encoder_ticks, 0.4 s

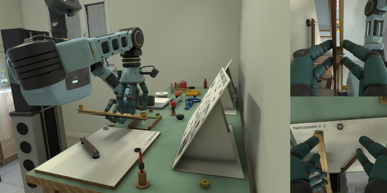R joints 91 49 -78 119 -83 101 -6, 397 -153 155, 0 -1 -100, -23 -97 1, 69, tips 18 -42 131, 19 44 131, -19 45 131, -19 -45 131. L joints 23 41 -57 118 -53 44 -85, 281 -74 106, -26 -97 0, 0 0 100, 11, tips 19 12 131, 19 -15 130, -19 -15 130, -19 14 130. Torso joints 610. Base. Camera 585 -805 326, -22 96 -20, 98 21 -5
3085,2602,1159,3404,1099,3200,1982,69,18,-42,131,19,44,131,-19,45,131,-19,-45,131,2310,2510,1394,3391,1447,2553,1084,11,19,12,131,19,-15,130,-19,-15,130,-19,14,130,610,0,0,2048

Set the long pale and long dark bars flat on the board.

3081,2508,1150,3416,1094,3183,2101,35,18,-26,131,19,25,131,-19,26,131,-19,-27,131,2310,2510,1394,3391,1447,2553,1084,0,19,-9,120,19,20,107,-19,20,108,-19,-19,109,610,0,0,2048
